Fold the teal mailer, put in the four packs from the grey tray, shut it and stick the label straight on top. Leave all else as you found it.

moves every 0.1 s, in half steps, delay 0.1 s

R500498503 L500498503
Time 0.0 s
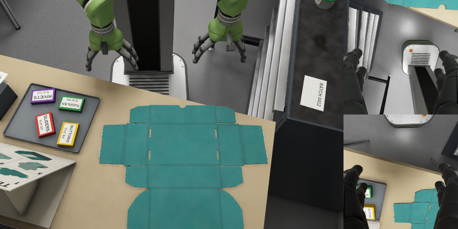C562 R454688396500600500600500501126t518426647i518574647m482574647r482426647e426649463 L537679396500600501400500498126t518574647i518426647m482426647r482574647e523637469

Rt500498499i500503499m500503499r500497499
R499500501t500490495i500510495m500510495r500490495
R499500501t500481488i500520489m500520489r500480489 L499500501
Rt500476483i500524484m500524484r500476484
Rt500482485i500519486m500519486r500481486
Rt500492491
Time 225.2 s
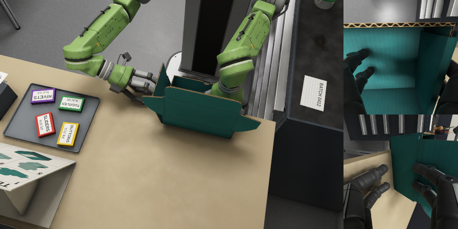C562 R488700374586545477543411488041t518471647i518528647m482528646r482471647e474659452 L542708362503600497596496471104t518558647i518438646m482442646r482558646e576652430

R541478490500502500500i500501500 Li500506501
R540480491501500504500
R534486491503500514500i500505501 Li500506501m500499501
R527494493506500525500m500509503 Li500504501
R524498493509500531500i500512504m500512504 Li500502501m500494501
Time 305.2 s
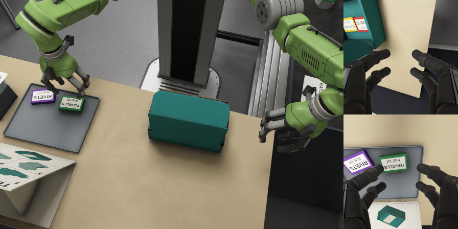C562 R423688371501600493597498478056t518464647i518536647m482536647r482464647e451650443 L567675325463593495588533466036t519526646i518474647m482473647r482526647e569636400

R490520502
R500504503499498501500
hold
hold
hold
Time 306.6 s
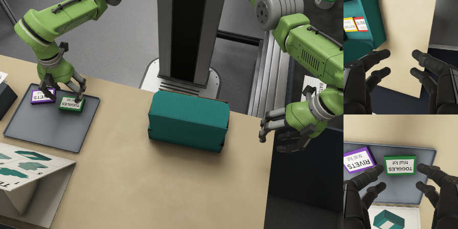C562 R420695371499600493599500485058t518463647i518537647m482537647r482463647e450654443 L567675325463593495588533466036t519526646i518474647m482473647r482526647e569636400

R499536499
R499530501
R497524503
R499522504
R500518503
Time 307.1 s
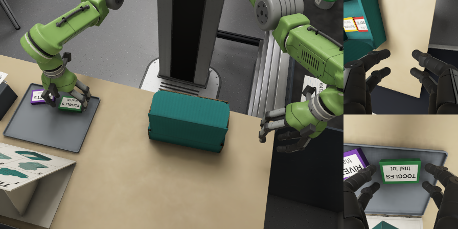C562 R419705370499600493599500485082t518451647i518549647m482549647r482451647e451658443 L567675325463593495588533466036t519526646i518474647m482473647r482526647e569636400

R500512503
R499502501
hold
hold
Rt500504500i500497500m500498500r500502500
Rt500506500i500492500m500496500r500508500
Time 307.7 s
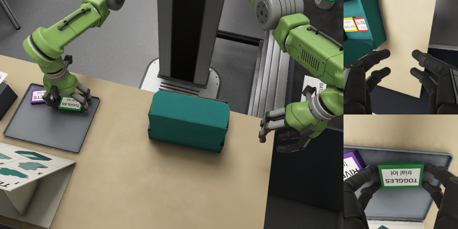C562 R419707370499600493599500485082t518451647i518549647m482549647r482451647e451659444 L567675325463593495588533466036t519526646i518474647m482473647r482526647e569636400

Ri500495500m500496500r500504500
Ri500495500m500495500r500504500
Rt500496500i500500499m500495500r500505500
Rt500498500m500500499r500500499
Rt500510499i500483498m500483498r500517498
Rt500524496i500466494m500466493r500534493
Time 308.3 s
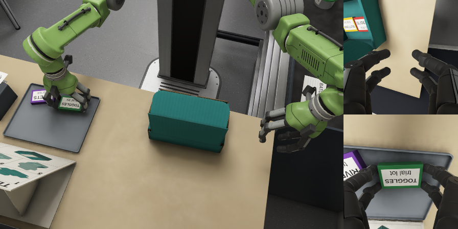C562 R419707370499600493599500485075t518454647i518544646m482544646r482456647e451659444 L567675325463593495588533466036t519526646i518474647m482473647r482526647e569636400

Rt500532493i500455487m500455487r500546486
Rt500529493i500459488m500459488r500543487
R500494503t500525495i500465491m500464491r500538490
R499468501t500520497i500469494m500469494r500532493
R501440501t500517498i500473495m500473495r500528495
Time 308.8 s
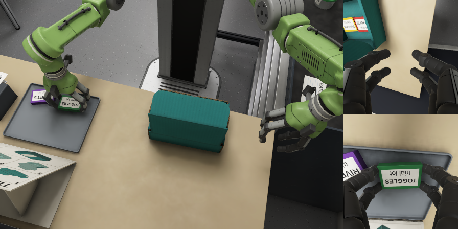C562 R419706370499600493599500485067t518458646i518541646m482541646r482458646e451659444 L566675325463593495588533466036t519526646i518474647m482473647r482526647e569636400

R524432504t500515498i500476496m500476496r500526496
R552438507500502500500t500514498i500477496m500477496r500524496
R576458505500504500500m500478496r500524496e526486511
R591476502499504499500i500478496e528496514
R596482502499502499500i500477496m500477496r500525496e528498514
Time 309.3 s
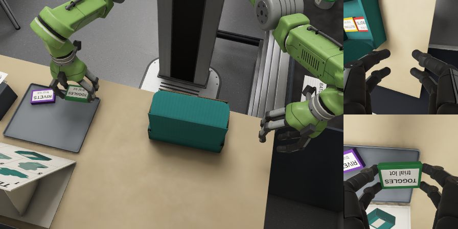C562 R432691371498600492599500483068t518457646i518541646m482542646r482458646e454653445 L567675325463593495588533466036t519526646i518474647m482473647r482526647e569636400

R598482503499502499500e526494514
R599484505499504499500
R602486505499504499500
R600486506499504499500
R596486505499504499500
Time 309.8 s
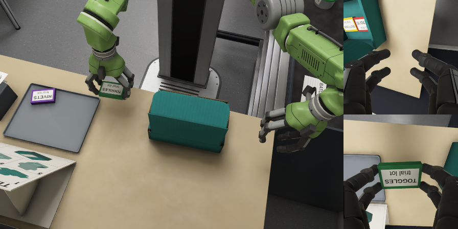C562 R459687371498599490598500480068t518457646i518541646m482542646r482458646e462652449 L567675325463593495588533466036t519526646i518474647m482473647r482526647e569636400

R596488502499502499500
R595490498499502499500
R592494492499502499500
R592498486
R592500481
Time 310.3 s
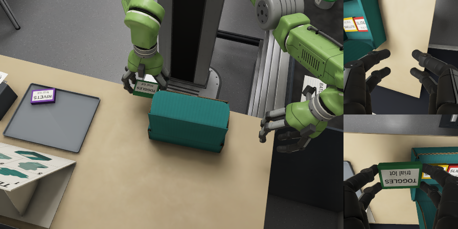C562 R485685370497599489597500477068t518457646i518541646m482542646r482458646e468648448 L567675325463593495588533466036t519526646i518474647m482473647r482526647e569636400

R592500475
R587504471
R582506468e538496456
R570512463
R558514461
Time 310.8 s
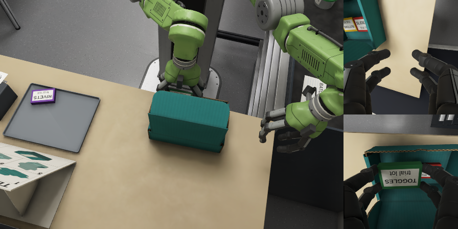C562 R509686362497599489597501477068t518457646i518541646m482542646r482458646e478645437 L567676325463593495588533466036t519526646i518474647m482473647r482526647e569636400

R532508476
R510502493
hold
hold
hold
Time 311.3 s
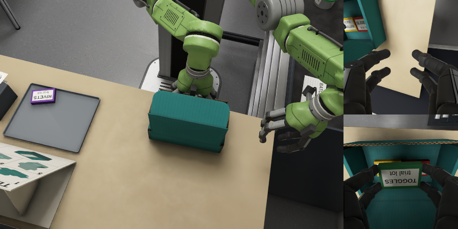C562 R515688357497599489597500478068t518457646i518541646m482542646r482458646e483644431 L567675325463593495588533466036t519526646i518474647m482473647r482526647e569636400

R499500501499500499500
R497514494
R496538484
R493552479
R490556479
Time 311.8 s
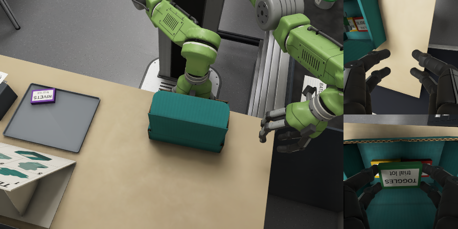C562 R514694354498599489597499478068t518457646i518541646m482542646r482458646e483646430 L567675325463593495588533466036t519526646i518474647m482473647r482526647e569636400

R491548483
R496536490
R499522499
R500508503
hold
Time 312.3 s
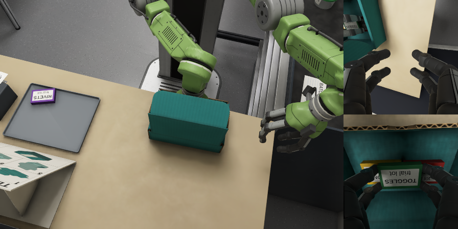C562 R513704351498599489597499478068t518457646i518541646m482542646r482458646e483649428 L567675325463593495588533466036t519526646i518474647m482473647r482526647e569636400

hold
hold
Rt500508500i500488499m500488499r500513499
Rt500500501i500500501m500500501r500501500
Rt500499500i500501500m500501500r500499500
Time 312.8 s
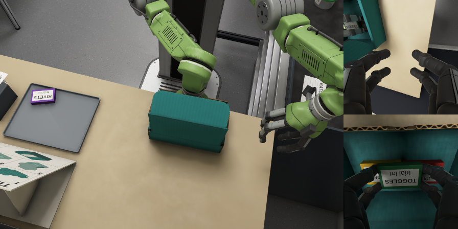C562 R513704351498599488597499478069t518456646i518541646m482542647r482457647e483649428 L567675325463593495588533466036t519526646i518474647m482473647r482526647e569636400

Rt500499500i500501500m500501500r500499500
Rt500499500i500502500m500501500r500499500
Rt500498500i500502500m500502500r500498500
Rt500495500i500508500m500506500r500495500
Rt500495500i500509501
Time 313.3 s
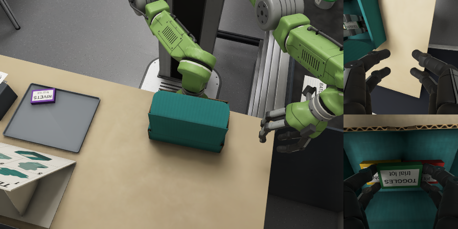C562 R513704351498599488597499478075t518453647i518544646m482545647r482454647e482649428 L567675325463593495588533466036t519526646i518474647m482473647r482526647e569636400

Rt500497500m500503500r500498500
Rt500501500i500507500
R499486507
R500458514t500501500
R499432524i500499500
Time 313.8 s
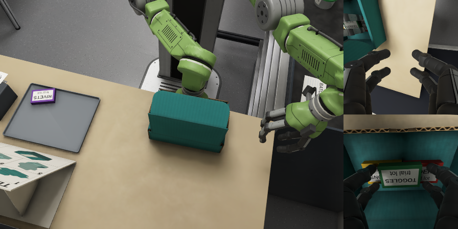C562 R513702351498599488597499478087t518450647i518553647m482549647r482451647e482649428 L567675325463593495588534466036t519526646i518474647m482473647r482526647e569636400

R496422538i500496500
R476432550
R444454554
R421474552
R411486545e461512543
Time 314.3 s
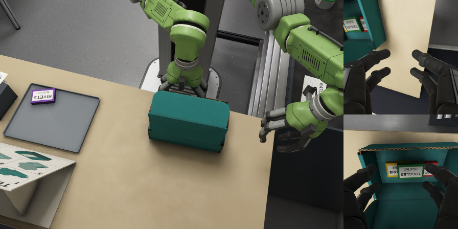C562 R506686363499599487597499478083t518450647i518550646m482549647r482451647e478645437 L567675325463593495588534466036t519526646i518474647m482473647r482526647e569636400

R407494535
R406498531
R404498526
R401498521503498503500
R400498514503494503500
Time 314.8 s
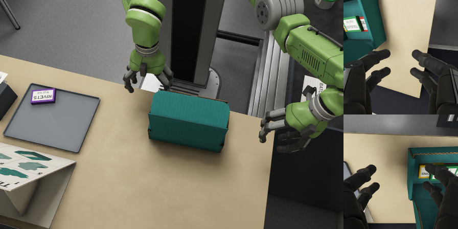C562 R481684371499599488598499478083t518450647i518550646m482549647r482451647e468649449 L567675325463593495588534466036t519526646i518474647m482473647r482526647e570636400

R401500509501492501500
R402502508501492501500
R402504508501492501500
R402504508501490501500
R404504507501490501500
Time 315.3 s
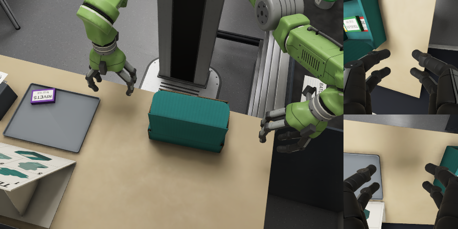C562 R454685373500599489599499486083t518450647i518550646m482549647r482451647e462650451 L567675325463593495588534466036t519526646i518474647m482473647r482526647e570636400

R404504507503492503500
R402504508503492503500
R401504509501490501500
R403502511501490501500
R404502512501492501500
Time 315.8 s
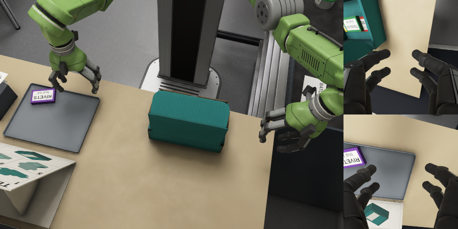C562 R428686374501600491600499495083t518450647i518550646m482549647r482451647e455650448 L567675325463593495588533466036t519526646i518474647m482473647r482526647e570636400

R405502511501492501500
R405502511501490501500
R405504511501490501500
R415516509500492503500
R438538506500494503500
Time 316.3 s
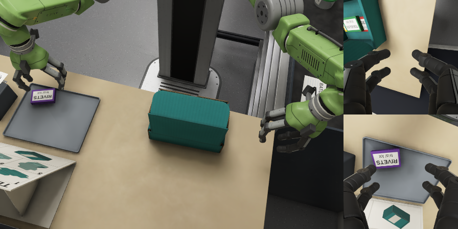C562 R402688377502600493600498504083t518450647i518550646m482549647r482451647e444649442 L566675325463593495588533466036t519526646i518474647m482473647r482526647e570636400

R463542503
R486522503
hold
hold
hold
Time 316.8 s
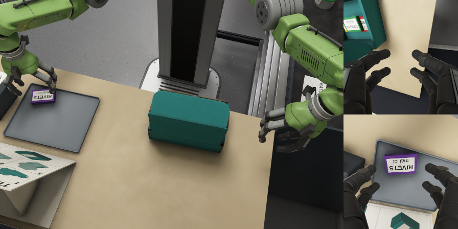C562 R395694378501600493600499506083t518450647i518550646m482549647r482451647e440653441 L566675325463593495588533466036t519526646i518474647m482473647r482526647e570636400

hold
R500524500500498500500e503502503
R501548499500496500500
R501552499500496500500
R500542500499496501500
